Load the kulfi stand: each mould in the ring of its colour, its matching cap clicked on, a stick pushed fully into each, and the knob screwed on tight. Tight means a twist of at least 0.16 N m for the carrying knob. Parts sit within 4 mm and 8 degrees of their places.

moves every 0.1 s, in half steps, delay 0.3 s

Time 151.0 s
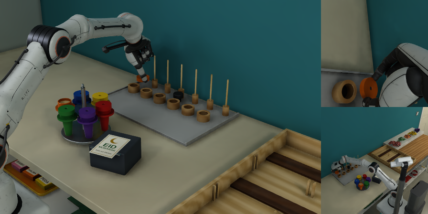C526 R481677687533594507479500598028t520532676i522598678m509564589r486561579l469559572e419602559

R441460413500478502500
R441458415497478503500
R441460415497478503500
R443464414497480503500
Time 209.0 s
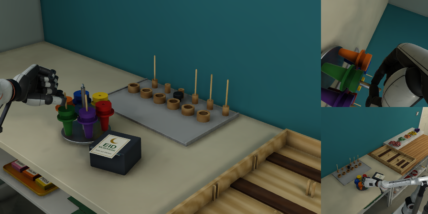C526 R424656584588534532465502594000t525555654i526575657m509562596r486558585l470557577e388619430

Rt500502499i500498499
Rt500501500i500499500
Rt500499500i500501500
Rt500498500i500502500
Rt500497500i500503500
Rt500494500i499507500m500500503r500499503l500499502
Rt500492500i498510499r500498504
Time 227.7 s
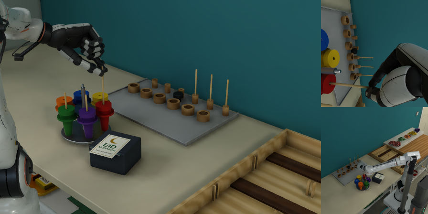C526 R452634591572566477538489592000t522555677i523578678m509563594r486559584l469558576e406567473

R500542498
R501550496
R501552496
R500544498
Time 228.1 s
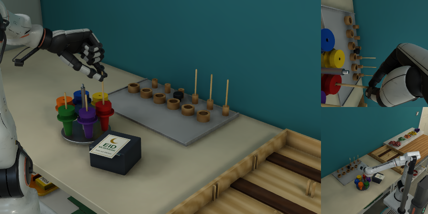C526 R452639591572566478538489592000t522555677i523578678m509563594r486559584l469558576e406567474

R500536498
R500528498
R502516499
R502508499
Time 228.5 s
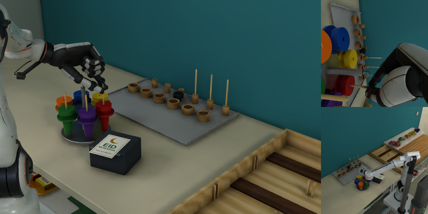C526 R452651591572565477539490592000t522555677i523578678m509563594r486559584l469558576e405567479

hold
hold
Rt501504499i500497499
Rt500501500i500499500
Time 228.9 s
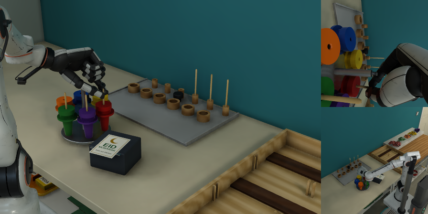C526 R452653591572566478538489592000t522555677i523578678m509563594r486559584l469558576e405567480

Rt500499500i500501500l500500501
Rt500499500i500501500l500500501
Rt500498500i500502500l501500500
Rt501497500i500503500l501500500
Rt500494500i499506500m500500502r500499502l501499501
Rt500494500m500498505r500498504l500499502
Rm500498506r500498507l500500504
Rm500499507r500499507l500500504
Rm500499504
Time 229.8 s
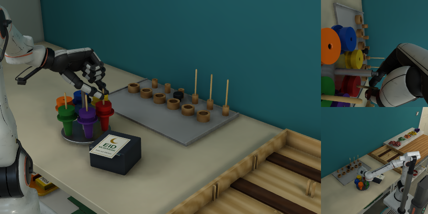C526 R452654591572566477538489592002t522550677i523583678m509563595r486559585l469557577e405567480

Rm500500503r500500503l501500502
Rm500501503l501500502
Rl501499502
Rr500500501
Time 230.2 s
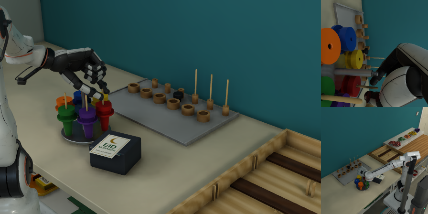C526 R452654591572566477538489592005t522547677i522586678m509561603r486557592l469557582e405567480

hold
Rl501499501
R500496498
R502488499
R504476499
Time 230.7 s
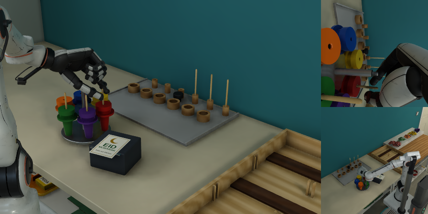C526 R452654591572566477538489592006t522547677i522586678m509562605r486557594l470556584e405567480

R513456505497498503500
R525440515494496509500
R546446532488494516500
R565464547481490520500
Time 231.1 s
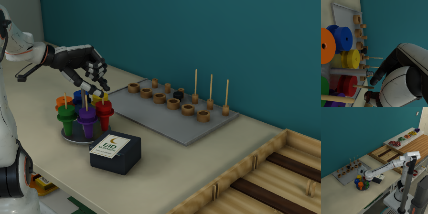C526 R453650591572566477538490592006t522547677i522586678m509562605r486557594l470555585e405567479

R577484554478488523500
R580498551479488526500
R585504554484484525500
R586506559488482524500
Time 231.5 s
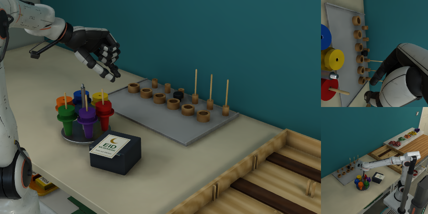C526 R463641600565571472533506594006t522547677i522586678m509562605r486557594l470555585e405567482

R587506557493480521500
R587506555499478520500
R587504557506476518500
R586502561511476515500
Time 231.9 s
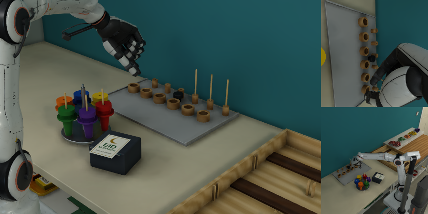C526 R483643614553579469517526595006t522547677i522586678m509562605r486557594l470555585e414572503

R586504559516476512500
R589504555519478507500
R586504550522480501500
R581504547526482496500
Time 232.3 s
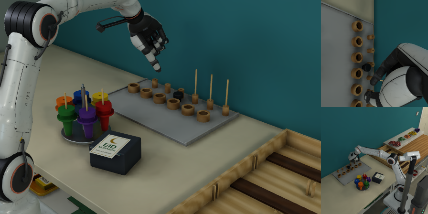C526 R499644627547586479499524597006t522547677i522586678m509562605r486557594l470555585e423577513

R579506547529484491500
R581510549532486489500
R572516543527488490500
R557518535523490491500
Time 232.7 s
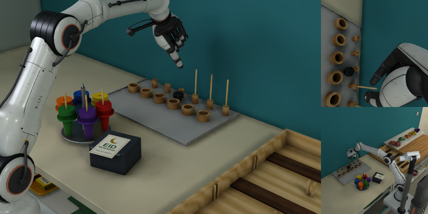C526 R518645639549587499485509598006t522547677i522586678m509562605r486557594l470555585e435585521

R530518520516494494500
R509518506
R498512500
R496504499
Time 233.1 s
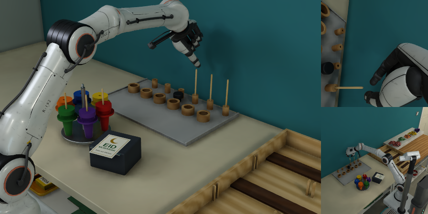C526 R533648649553583518477493597006t522547677i522586678m509562605r486557594l470555585e444592525

hold
hold
hold
hold
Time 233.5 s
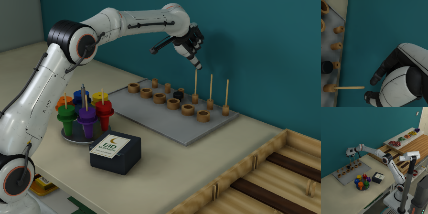C526 R533650650554582520476492597006t522547677i522586678m509562605r486557594l470555585e444591524

R499498498
R497498497
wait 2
R500498498
hold
R500502498
R500510498
R500522498
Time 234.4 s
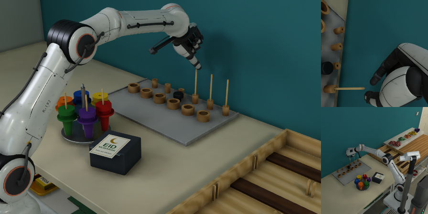C526 R532650650554582520476492597006t522547677i522586678m509562605r486557594l470555585e444591524

R499536498
R499538498
R500526498
R499512496
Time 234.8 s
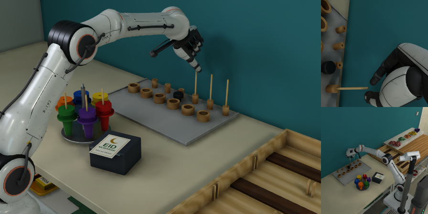C526 R533654650554582520477492597006t522547677i522586678m509562605r486557594l470555585e444592525

R499502496
hold
hold
hold
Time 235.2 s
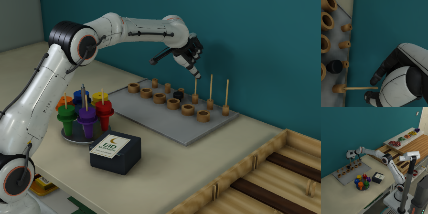C526 R532660650554582520476492597006t522547677i522586678m509562605r486557594l470555585e445592525

Rt500506500i501494500
hold
Rt500506500i501494500
Rt499505500i500494500
Rt499505500i500494500
Rt500505500i500496500
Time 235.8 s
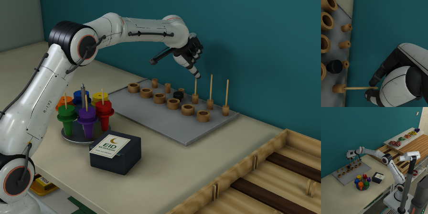C526 R532660650554582520476492597000t522552677i523581679m509562605r486557594l470555585e445592525

R499492498t501504498i501495498m500500499r500500499l500500499
R499484498t501505497i501494497m500499495r500500496l500500497
R499468498l501500496
R501452496t501506498m500500495r500500496l501501496
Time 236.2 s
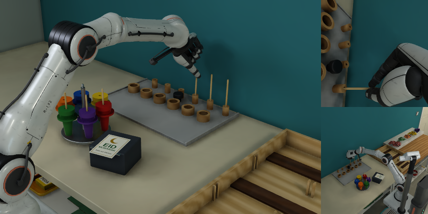C526 R532659650554582520476492597000t521554678i523578679m509562605r486557594l470555585e444592525

R501450496t501505499m500500495r500500496l501501496
R501464496
R500478498m500500496r500501496l500501497
hold
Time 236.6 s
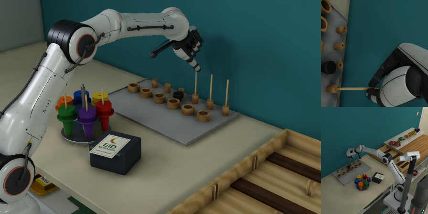C526 R532652650554582520476492597000t521554676i523577678m509562600r486557590l470556580e444591524

hold
Rm500501499r500502498l500501499
hold
R499492498
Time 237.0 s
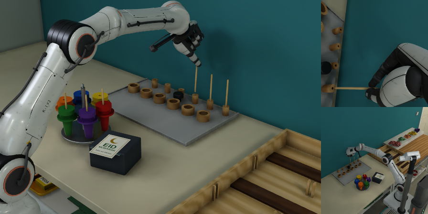C526 R533648649554582520476492597000t521554677i523577678m509562595r486558585l470557577e444591524

R497484495500498498500
R483478487500496498500
R458476477500494500500
R434474467500490500500
R420478457500486500500
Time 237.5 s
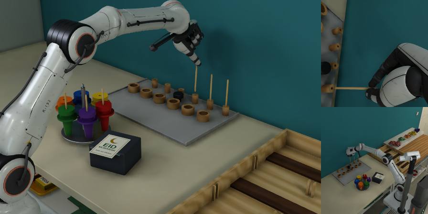C526 R532646649554582520475492597000t521554677i523577678m509563595r486559584l469558576e443589523

R412480449498484501500
R409478444498484501500
R406478446498484501500
R405478451497484503500
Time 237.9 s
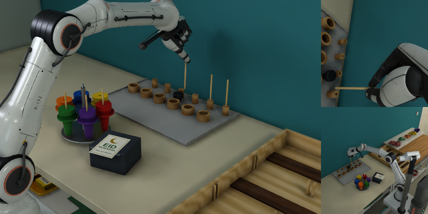C526 R519642643553581525469492595000t521554677i523577678m509563595r486559584l469558576e435581515

R404478455495486503500
R404480453495484503500
R409482452497484503500
R415482454497484503500
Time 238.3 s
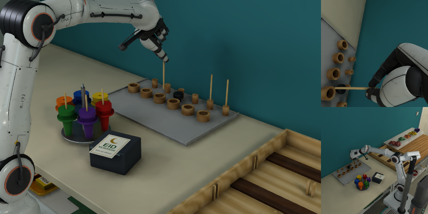C526 R499638633551581531458492590000t521554677i523577678m509563595r486559584l469558576e423572501

R415478454498484501500
R409478451496484501500
R410480449496484501500
R409480451497484503500
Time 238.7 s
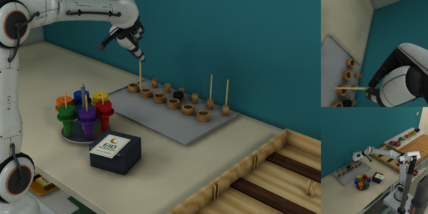C526 R479634623547581535447493585000t521554677i523577678m509563595r486559584l469558576e412568488

R418480457497486503500
R429482464498488501500
R451492475497490503500
R476506488
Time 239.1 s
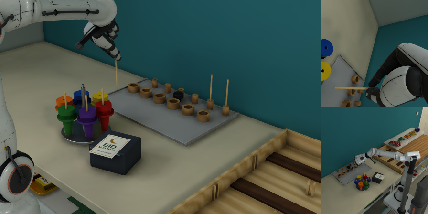C526 R458629613543581540438494578000t521554677i523577678m509563595r486559584l469558576e403567474

R493514496
R498508500
hold
hold
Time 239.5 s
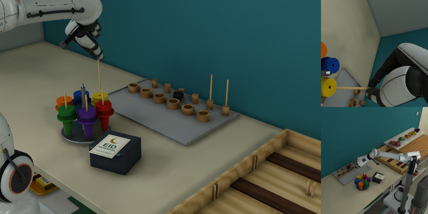C526 R447628608540581542433495574000t521554677i523577678m509563595r486559584l469558576e399568466

hold
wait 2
R502500499
hold
R502498499
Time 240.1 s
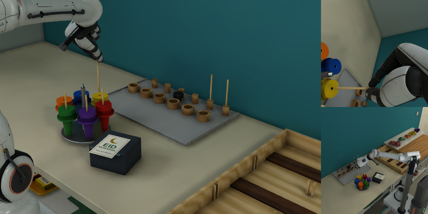C526 R446629608539582542433495574000t521554677i523577678m509563595r486559584l469558576e400568467

hold
hold
R500506500499500498500
R501512502
R501518504
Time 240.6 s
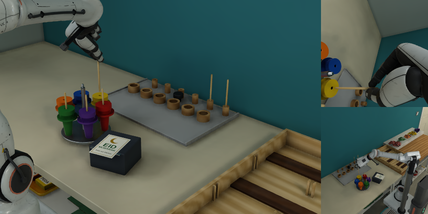C526 R447629608539582542433495574000t521554677i523577678m509563595r486559584l469558576e400568467

R500518502
R500514500
R498508500
R500504498
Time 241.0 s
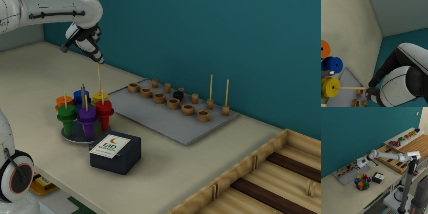C526 R447632609540582541433496574000t521554677i523577678m509563595r486559584l469558576e400568468

hold
hold
hold
R498510500
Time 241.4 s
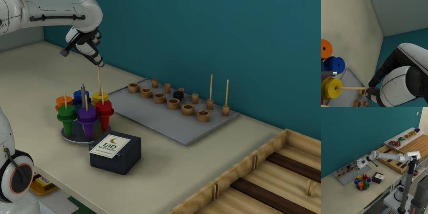C526 R447634609540582541432496574000t521554677i523577678m509563595r486559584l469558576e400568468

R498524500
R500538498
R501546496
R501548496
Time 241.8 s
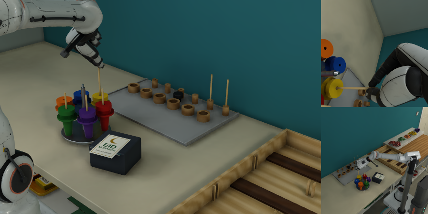C526 R447636609540582541433496574000t521554677i523577678m509563595r486559584l469558576e401568468

R501548496
R501544496
R502536499
R500528500
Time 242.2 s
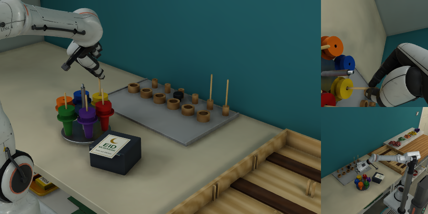C526 R447646609540582541433496574000t521554677i523577678m509563595r486559584l469558576e401568470

R500518500
hold
R500502498
hold
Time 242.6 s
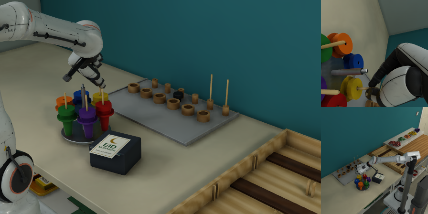C526 R447654609540582541433496574000t521554677i523577678m509563595r486559584l469558576e403567472

hold
Rt501505499i501497500
Rt500502500i500499500
Rt500499500i500501500
Rt500498500
Rt501498499i500502499
Rt500498500i499503500
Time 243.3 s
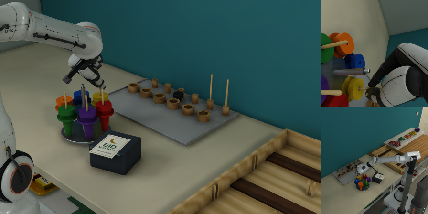C526 R447654609540582541433496574000t521553677i523577679m509563595r486559584l469558576e403567472

Rt500494500i499507500m500500502r500499502l500499501
Ri499507500m500500503r500498504l501498504
Rt500497500m500500503r500498507l501498504
Rm500500503r500499506l501498504
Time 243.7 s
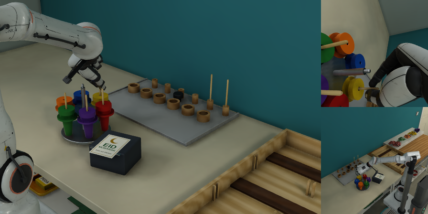C526 R447654609540582541432496574000t521551677i523579678m509563595r486559584l469558576e403567472

Rm500500503r499501504l501499503
Rm500500503r500500503l500500503
Rm499500503
Rm499500503l500500502
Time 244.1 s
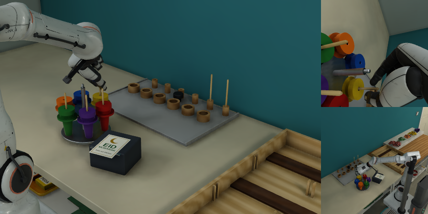C526 R447654609540582541432496574006t521547677i522585678m509563599r486557591l470555581e403567472

hold
R500496498m500500502
R500488498m500499502
R504476499
R516464504500502500500m500499502
R533458508500506502500m500500501
